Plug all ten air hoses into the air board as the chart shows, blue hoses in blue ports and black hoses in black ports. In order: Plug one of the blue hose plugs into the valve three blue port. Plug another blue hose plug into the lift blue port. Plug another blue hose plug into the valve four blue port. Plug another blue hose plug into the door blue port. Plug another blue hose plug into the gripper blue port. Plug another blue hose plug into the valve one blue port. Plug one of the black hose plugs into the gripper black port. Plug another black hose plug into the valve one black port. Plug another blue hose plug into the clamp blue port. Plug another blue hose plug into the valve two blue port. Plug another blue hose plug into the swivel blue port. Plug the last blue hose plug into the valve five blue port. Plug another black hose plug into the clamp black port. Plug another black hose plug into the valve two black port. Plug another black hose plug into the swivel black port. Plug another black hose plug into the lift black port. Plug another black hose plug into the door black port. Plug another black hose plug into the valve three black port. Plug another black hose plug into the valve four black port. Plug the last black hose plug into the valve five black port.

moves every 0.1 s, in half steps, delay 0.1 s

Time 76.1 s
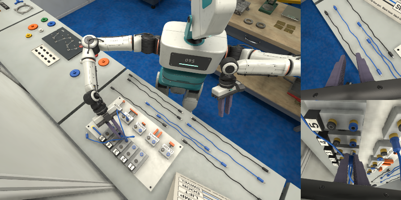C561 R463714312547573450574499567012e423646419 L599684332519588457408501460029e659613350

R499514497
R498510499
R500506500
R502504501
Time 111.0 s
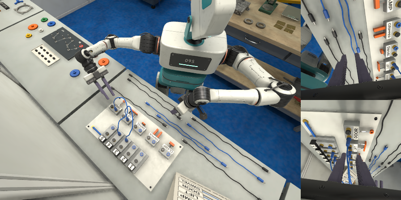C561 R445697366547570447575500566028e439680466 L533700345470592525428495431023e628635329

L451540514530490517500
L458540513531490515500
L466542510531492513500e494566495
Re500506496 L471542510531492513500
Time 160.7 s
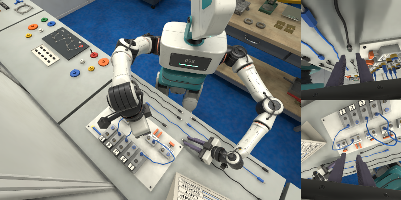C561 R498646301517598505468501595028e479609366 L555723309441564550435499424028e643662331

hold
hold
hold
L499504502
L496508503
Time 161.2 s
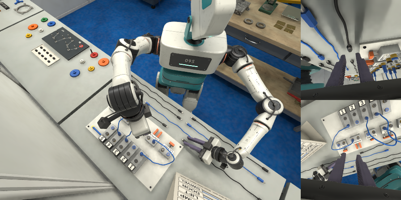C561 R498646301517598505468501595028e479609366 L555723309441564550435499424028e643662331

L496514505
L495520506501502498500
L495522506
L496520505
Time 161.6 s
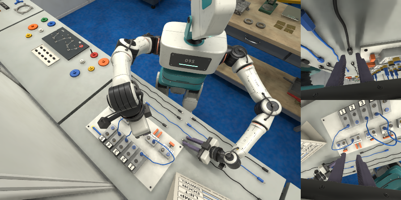C561 R498646301517598505468501595028e479609366 L554727310442564550435500424028e641663331

L498516504
L500514500
L501510498
hold
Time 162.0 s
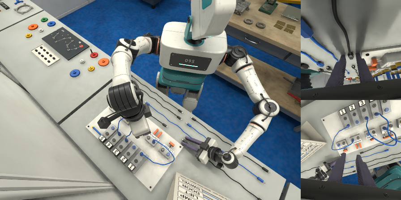C561 R498646301517598505468501595028e479609366 L554730310442564550435500424028e641665331

L500502500500500500500
L498502499500500500472
hold
hold
hold
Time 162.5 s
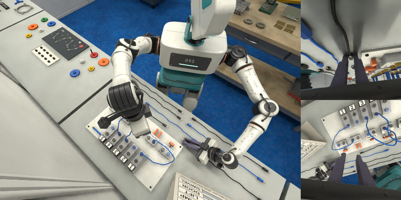C561 R498646301517598505468501595028e479609366 L553730310442564550435500424015e640665331

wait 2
L499496502
L499488502
L496478505493502501500
L488472510486504502500
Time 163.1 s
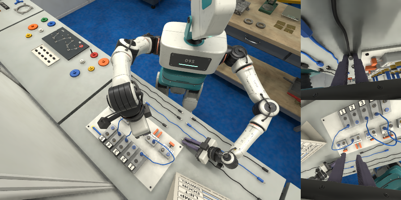C561 R498646301517598505468501595028e479609366 L553729310442564550435500424015e641665331

L480472513478506505500
L476476513471508506500
L475478515469508505500
L473478514467508504500
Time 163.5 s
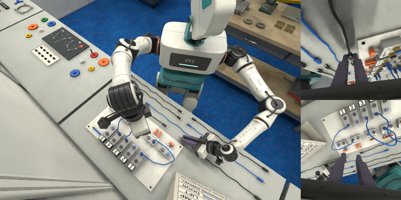C561 R498646301517598505468501595028e479609366 L549723313442570542432486428015e645660332

L472480516465510503500e508464502
Re505498498 L472482516466512501500
L469484514467512500500e495466497
L470486512467512500500
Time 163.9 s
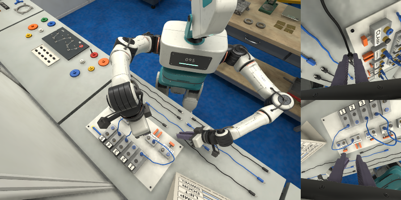C561 R498646301517598505468501595028e479608366 L543719316443578526427467440015e648653332

L468482511465512499500
L466486515466512497500
L468488511467512495500
L470488508467512495500
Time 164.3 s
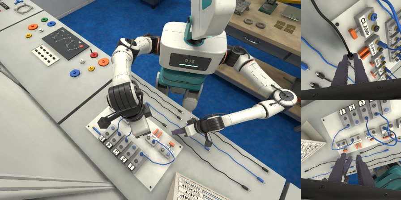C561 R498646301517598505468501595028e479609366 L535715319447584508421454460015e642643331

L468488507468514493500
L466490506469514491500
L467494504467512491500
L468494502468512489500
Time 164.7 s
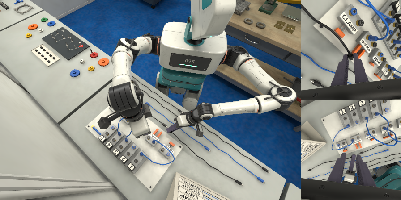C561 R498646301517598505468501595028e479609366 L529713320451587494416451478015e635637330

L469492500469514487500
L469490500469514487500
L467492500469514487500
L467492500469514485500
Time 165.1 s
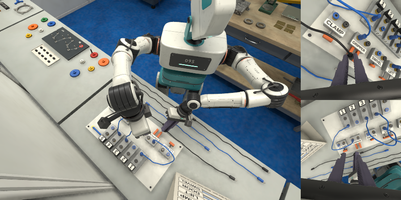C561 R498646301517598505468501595028e479609366 L522712321458588477410456499015e622629330

L468490498470514483500
L469492496470512483500e429470519
L470494492471512482500
L469496490472514480500
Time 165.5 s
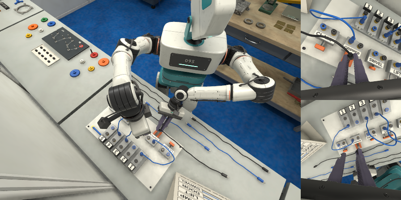C561 R498646301517598505468501595028e479609366 L514710320465585461406469517015e606623333

L470498488472512480500
L471498486474512481500
L471500486477510482500
L471504486483508485500
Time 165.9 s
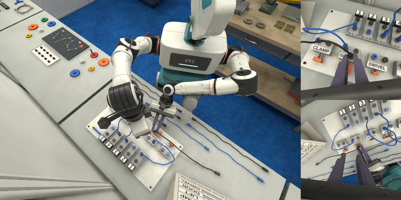C561 R498646301517598505468501595028e479609366 L508710317474580447405489531015e591621338

L472510484489504490500
L473514482495502496500
L482512487
L490508493
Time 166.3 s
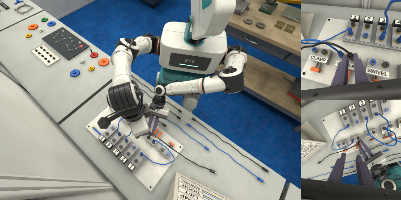C561 R498646301517598505468501595028e479609366 L502712314478577441406500535015e582623341

hold
L498502499
hold
hold
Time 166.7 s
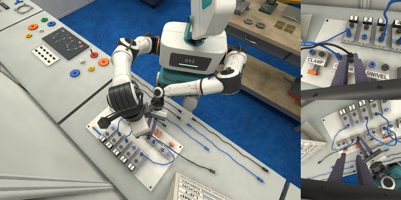C561 R498646301517598505468501595028e479609366 L500713313478577441406500535015e581625341

L502500501
L504502502
L504504500
L504506500
L504506500e503512493
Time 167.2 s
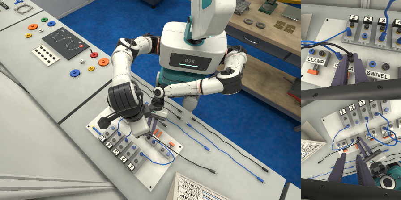C561 R498646301517598505468501595028e479609366 L501713313478577441406500535015e581625341

L502506501e505518489
L500506500
L500504500e501512494
L500504500
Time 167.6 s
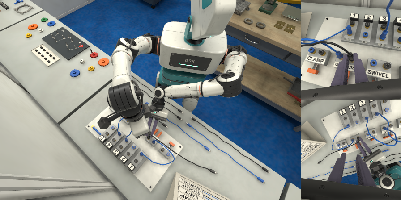C561 R499646301517598505468501595028e479609366 L501715313478577441406500535015e582627340

L498508499
hold
L500500500500500500500
hold
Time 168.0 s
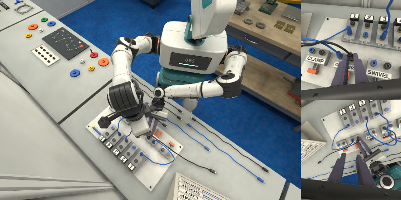C561 R499646301517598505468501595028e479609366 L501715313478577440406500535015e582628339

hold
hold
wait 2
L498500499
L499498497
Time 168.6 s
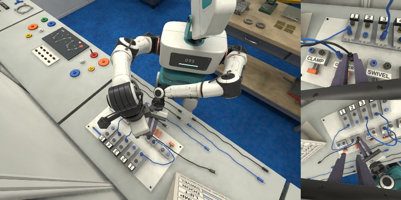C561 R498646301517598505468501595028e479609366 L501715313478577440406500535015e582628339

hold
hold
L498498499
L498500499
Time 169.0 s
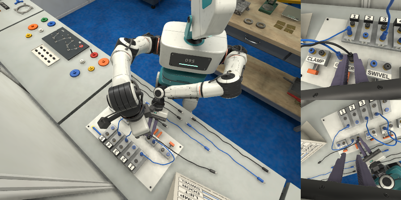C561 R498646301517598505468501595028e479609366 L501715313478577440406500535015e582628339

L500504500
L499506502
L499506502
L499504502
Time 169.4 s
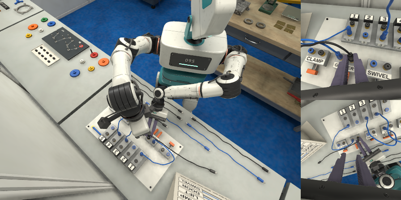C561 R498646301517598505468501595028e479609366 L501715313478577440406500535015e582629339

L499504502
L499506502
L499508502
L499508502
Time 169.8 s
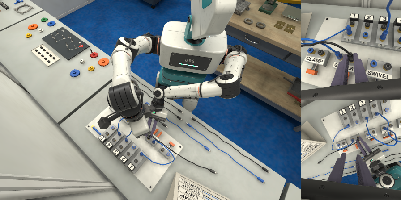C561 R499646301517598505468501595028e479609366 L501716313478577440406500535015e581629339

L499508502
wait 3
L497506501
L497508501
L497510501
